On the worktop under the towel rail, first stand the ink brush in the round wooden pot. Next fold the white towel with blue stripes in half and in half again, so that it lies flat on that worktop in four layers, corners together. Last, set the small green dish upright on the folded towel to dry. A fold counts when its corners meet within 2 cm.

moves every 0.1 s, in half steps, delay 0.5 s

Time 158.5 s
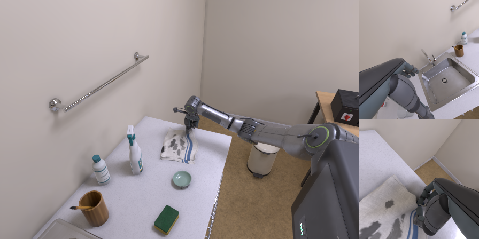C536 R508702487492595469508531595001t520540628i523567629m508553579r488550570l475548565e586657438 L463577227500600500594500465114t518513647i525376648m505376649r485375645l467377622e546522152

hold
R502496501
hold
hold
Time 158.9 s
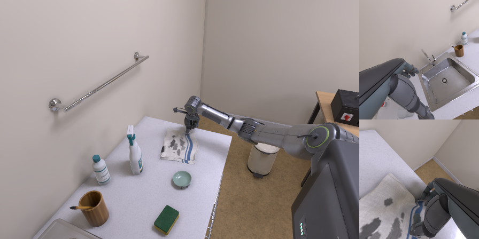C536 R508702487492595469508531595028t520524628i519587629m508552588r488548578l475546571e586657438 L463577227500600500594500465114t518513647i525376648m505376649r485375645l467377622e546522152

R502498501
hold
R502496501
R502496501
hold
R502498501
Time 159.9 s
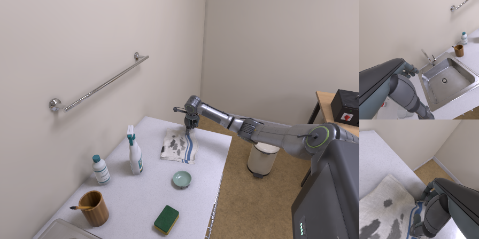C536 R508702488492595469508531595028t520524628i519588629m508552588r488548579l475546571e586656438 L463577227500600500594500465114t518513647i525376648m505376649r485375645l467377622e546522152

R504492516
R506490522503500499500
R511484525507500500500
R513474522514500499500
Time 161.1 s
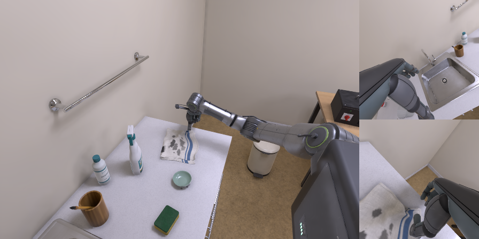C536 R512694495493598484508516598028t520524628i519588629m508552588r488548579l475546571e589655440 L463577227500600500594500465114t518513647i525376648m505376649r485375645l467377622e546522152

hold
hold
R504508498487500502500
R505518496475500503500
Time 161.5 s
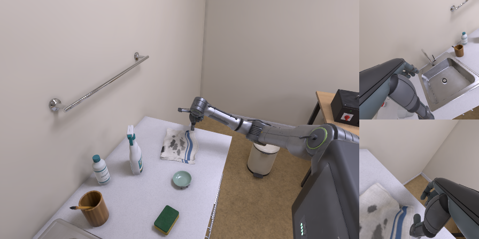C536 R516690491494600499508501600028t520524628i519588629m508552588r488548579l475546571e596659438 L464577227500600500594500465114t518513647i525376648m505376649r485375645l467377622e546522153

R505534496459500503500
R506542494451500504500
R506542494460500504500
R505538491476500505500
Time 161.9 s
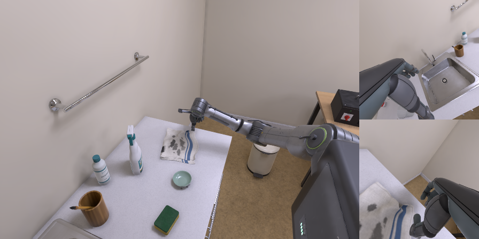C536 R517689490495600500508500600028t520524628i519588629m508552588r488548579l475546571e597660438 L463577227500600500594500465114t518513647i525376648m505376649r485375645l467377622e546522153

R504532493
R504528493497500501500
R503520495
R503512495
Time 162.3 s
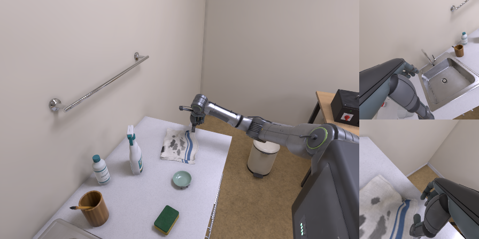C536 R517696489493597476508524597028t520524628i519588629m508552588r488548579l475546571e597656441 L464577227500600500594500465114t518513647i525376648m505376649r485375645l467377622e546522152

R508504498
R515500498
R523498497
R524498498i500500501
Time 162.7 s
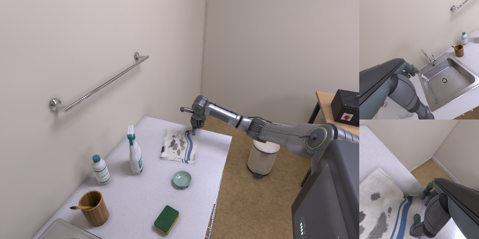C536 R518702487492595469508531595028t520524628i519588629m508552588r488548579l475546571e597656440 L464577227500600500594500465114t518513647i525376648m505376649r485375645l467377622e546522152

R524498498
R522498499
R517496499
R512492500
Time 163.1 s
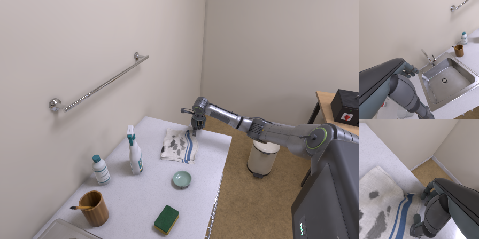C536 R519703487492595470508531595028t520524628i519587629m508552588r488548579l475546571e598657440 L463577227500600500594500465114t518513647i525376648m505376649r485375645l467377622e546522153

R505480499
R500468500503500499500
R490452501517500499500
R481444500530500497500
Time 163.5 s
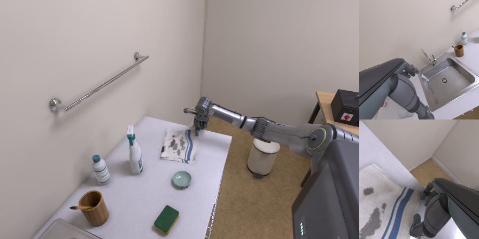C536 R523703487492595470508531595028t520524628i520587630m508552588r488548579l475546571e602657441 L464577227500600500594500465114t518513647i525376648m505376649r485375645l467377622e546522153

R477444500537500496500
R476454497534500497500
R485472498523500497500
hold
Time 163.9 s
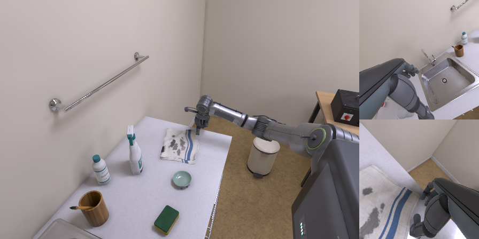C536 R524700487492595471508530595028t520524628i519587630m508552588r488548579l475546571e604655442 L464577227500600500594500465114t518513647i525376648m505376649r485375645l467377622e546522153

hold
hold
hold
R501496498
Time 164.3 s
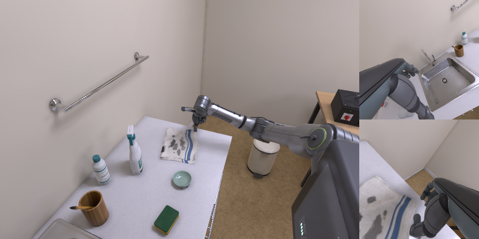C536 R520691489494599490508510599028t520524628i519587630m508552588r488548579l475546571e601657440 L463577227500600500594500465114t518513647i525376648m505376649r485375645l467377622e546522153

R501488498502500501500e497494498 L502490497e500488504
R501474498e497480498 L502476497e500474504
R501456498e497462498 L502458497e501456505
R502442497e495448501 L504442498e504442509
R502436497e495444501 L504436498e506436510
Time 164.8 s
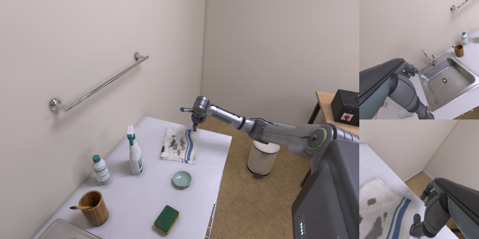C536 R519691489494600493508507599028t520524628i519587630m508552588r488548579l475546571e600658440 L464577227500600500594500465114t518513647i525376648m505376649r485375645l467377622e546522153

R503438499e495444501 L504438498e504438509
R503444499e496448500 L502446497e500444504
R501446498e494450499 L502450497e498446503
R501446498e494450499 L502450497e498446503
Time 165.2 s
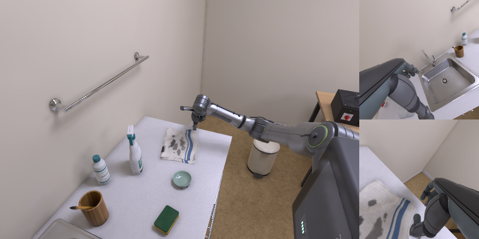C536 R519687489494600494508507599028t520524628i519587630m508552588r488548579l475546571e600655440 L463573227500600500594500465114t518513647i525376648m505376649r485375645l467377622e546519153

R501446498e494450499 L502450497e500444504
R501452498e495452497 L504454498e496448502
R502464497e494462494 L504466498e492456498
hold
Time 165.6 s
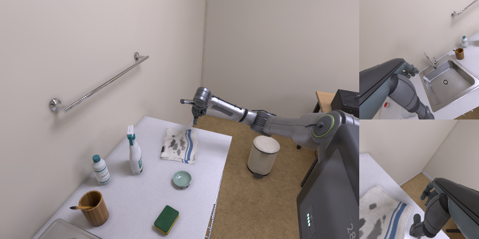C536 R519677489494600494508507599028t520524628i519587630m508552588r488548579l475546571e600645440 L464563227500600500593500464114t518513647i525376648m505376649r485375645l467377622e547509153

hold
L502498497
hold
hold
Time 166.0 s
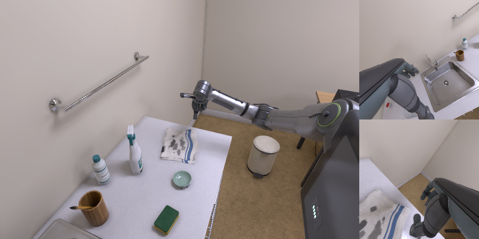C536 R519668489494600494508507599028t520524628i519587630m508552588r488548579l475546571e600636440 L463554227500600500594500465114t518513647i525376648m505376649r485375645l467377622e546500153

hold
R501504487
R500512469503500499500
R498526441506500501500
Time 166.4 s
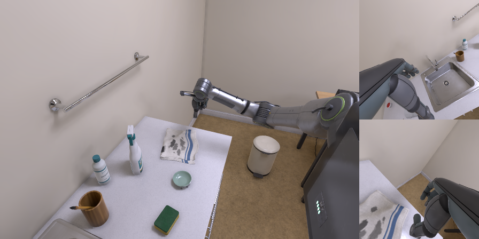C536 R519666489494600494508507599028t520524628i519587630m508552588r488548579l475546571e600633439 L463552227500600500593500464114t518513647i525376648m505376649r485375645l467377622e545497152

R496536416509500501500
R495546395511500502500
R496552386512500500500
R495556380512500500500
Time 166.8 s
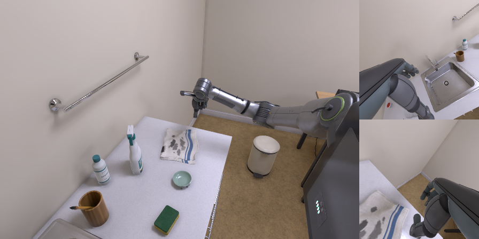C536 R519666488494600494508507599028t520524628i519587630m508552588r488548579l475546571e600633439 L464552227500600500594500465114t518513647i525376648m505376649r485375645l467377622e546497152

R495556380512500500500
R494556382511500502500
R493556386511500502500
R490554396509500501500
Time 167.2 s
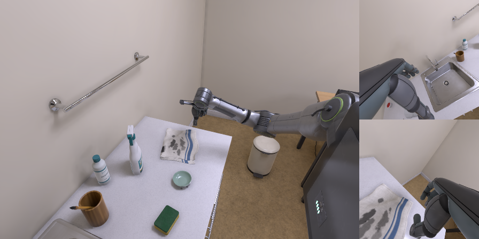C536 R518672476493600498508502600028t520524628i519587630m508552588r488548579l475546571e600644431 L464552227500600500594500465114t518513647i525376648m505376649r485375645l467377622e546497153

R487552408507500500500
R485548424
R485542440
R486532457
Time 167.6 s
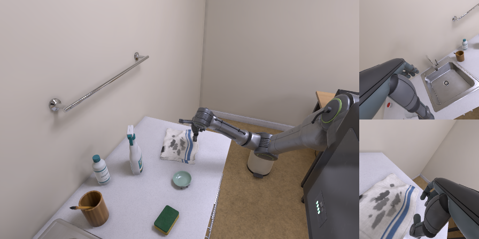C536 R517681456493600506508495600028t520524628i519587630m508552588r488548579l475546571e598661411 L463552227500600500594500465114t518513647i525376648m505376649r485375645l467377622e546497153

R490522473
R497512486
hold
hold
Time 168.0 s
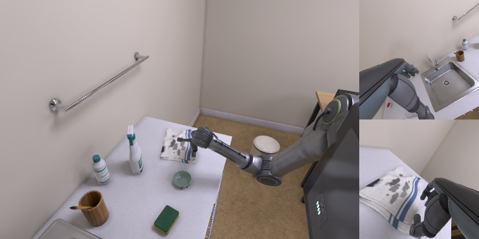C536 R515691439492599511508490599028t520524628i519587630m508552588r488548579l475546571e595673388 L463552226500600500594500465114t518513647i525376648m505376649r485375645l467377622e546497153

hold
hold
hold
R503500502
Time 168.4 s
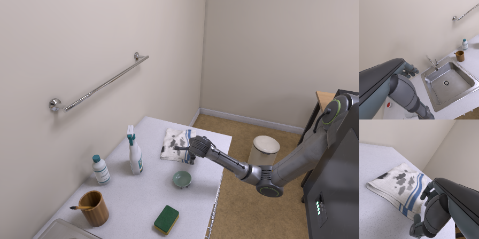C536 R513695433493599511508490599028t520524628i519587630m508552588r488548579l475546571e593675379 L463552226500600500594500465114t518513647i525376648m505376649r485375645l467377622e546497153

R502500504
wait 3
R499502502491498504500
R495508501478496506500
R489514503462492510500
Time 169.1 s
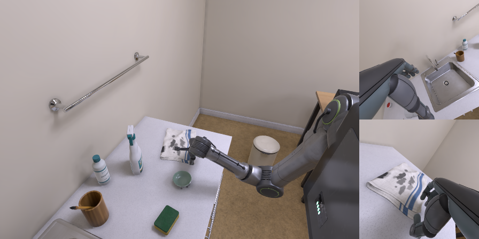C536 R513696433492599511508490599028t520524628i519587630m508552588r488548579l475546571e593675379 L463552226500600500594500465114t518513647i525376648m505376649r485375645l467377622e546497153

R486518501452490511500
R487522502459492510500
R493524500473494507500
R498524499486496503500
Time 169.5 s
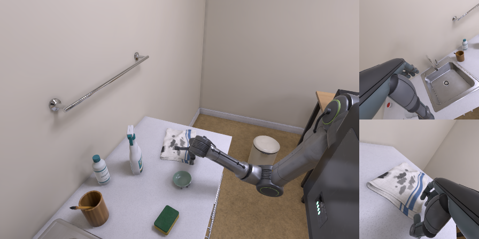C536 R513696433491599508508493599028t520524628i519587630m508552588r488548579l475546571e594675380 L463552226500600500594500465114t518513647i525376648m505376649r485375645l467377622e546497153

R501520498
R502512497
R501506494
R501502491
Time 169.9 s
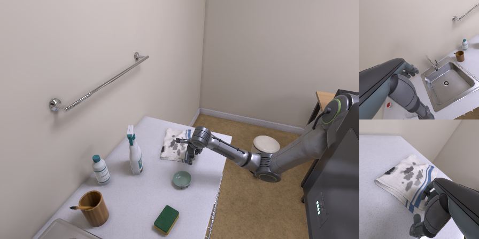C536 R510700432487598484503517599028t520524628i519587630m508552588r488548579l475546571e596670394 L463552227500600500594500465114t518513647i525376648m505376649r485375645l467377622e546497153

R499500486
R500498484i500500499
R500498484
R500496488
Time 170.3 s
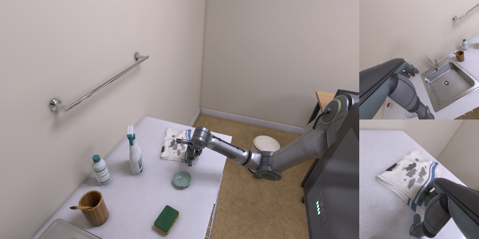C536 R510703432486597479501521598028t520524628i519587630m508552588r488548579l475546571e597670396 L463552226500600500594500465114t518513647i525376648m505376649r485375645l467377622e546497153

R501490494
R503480499503502499500
R504472505510502499500
R509470512526506495500
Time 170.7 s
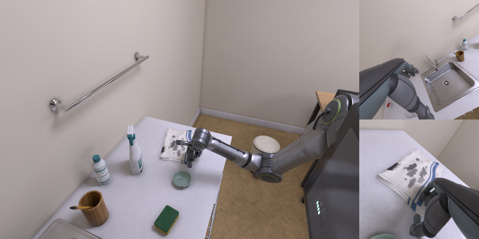C536 R509704429486597480501521598028t520524628i519587629m508552588r488548579l475546571e597671393 L463552227500600500594500465114t518513647i525376648m505376649r485375645l467377622e546497153

R515474518540508491500
R516480516544510489500
R515486514538508490500
R509492508527506493500
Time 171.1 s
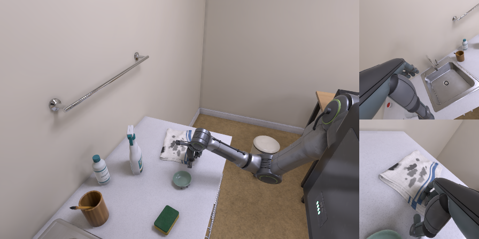C536 R509702428486597481502520598028t520524628i519587629m508552588r488548579l475546571e596671392 L463552226500600500594500465114t518513647i525376648m505376649r485375645l467377622e546497153

hold
hold
hold
hold
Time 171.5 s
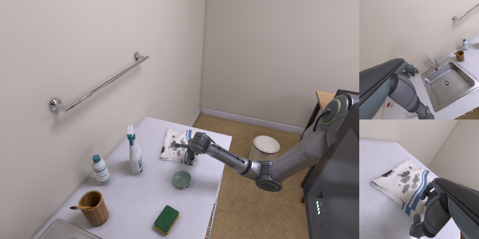C536 R511697432490599502507499600028t520524628i519587629m508552588r488548579l475546571e594674385 L463552226500600500594500465114t518513647i525376648m505376649r485375645l467377622e546497153

R504502500498506503500
R506506501498514508500
R508510502496526511500
R510514503495534516500
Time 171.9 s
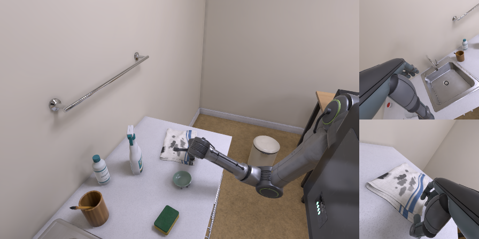C536 R512697433492599511508490599028t520524628i519587629m508552588r488548579l475546571e593675379 L463552226500600500594500465114t518513647i525376648m505376649r485375645l467377622e546497153

R510518503494538518500
R511520502495534516500
R509522501496524511500
R506524501497514505500
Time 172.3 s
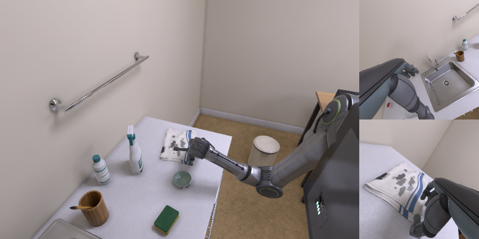C536 R512698433490599511513491599028t520524628i519587629m508552588r488548579l475546571e593675379 L463552226500600500594500465114t518513647i525376648m505376649r485375645l467377622e546497153

R503522502
R502520501
R503516499
R503512499
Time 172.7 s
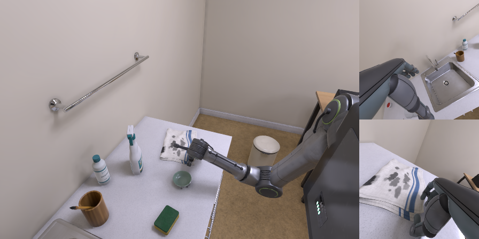C536 R513701434483598510535496594028t520524628i519587629m508552588r488548579l475546571e592675379 L463552226500600500594500465114t518513647i525376648m505376649r485375645l467377622e546497153

hold
Rt500500501
hold
hold
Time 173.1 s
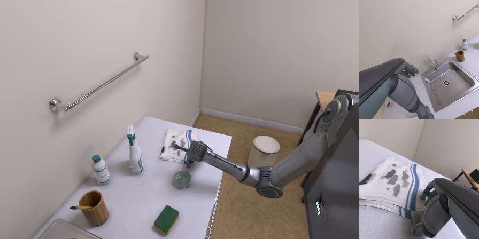C536 R514705434482598510539497592028t520524628i519587629m508552588r488548579l475546571e592675378 L463552226500600500594500465114t518513647i525376648m505376649r485375645l467377622e546497153

R503504499t499502501i500497501
R501504498t500504501i500496501
R500504496t500504501i500495501
R500504496t500504501i500495500
R500504496
Rt500502501i500498500
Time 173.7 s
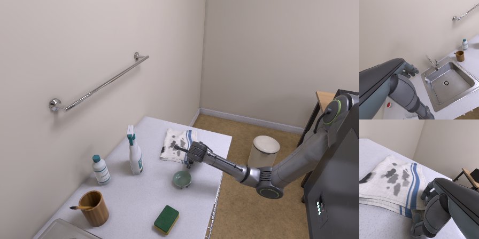C536 R514706434482598510539498592027t520524627i519587629m508552588r488548579l475546571e593675378 L463552226500600500594500465114t518513647i525376648m505376649r485375645l467377622e546497153

R501504498t499500500i501497499
Rt500505498i501491497m500500497r500500497l500501497
Rt501511496i502486494m500500496r500500496l501500497
Rt501508498i502491497l501501497
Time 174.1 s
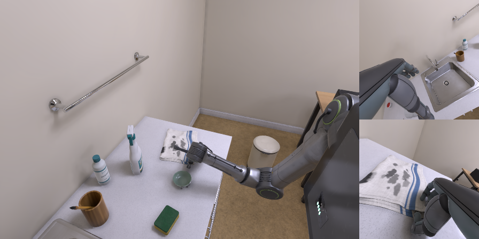C536 R513706433482598510539498592020t520529628i520582630m508552588r488548579l475546571e592675377 L463552226500600500594500465114t518513647i525376648m505376649r485375645l467377622e546497153

Rt500504500i500497500m500500496r500500497l501501497
Rt500499502i499501503m500500496r500500497l501501497
Rr500500497
Rm500500496r500501497l500500497
